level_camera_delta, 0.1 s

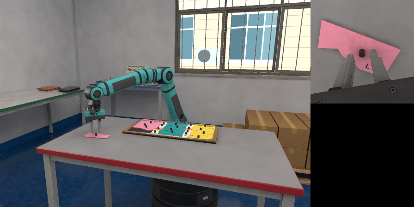R -350 441 1291, 0 100 0, -93 0 -36, 28. Base. Camera 477, 0 21 98, 100 0 0

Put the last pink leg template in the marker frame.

R500517500 B500500500
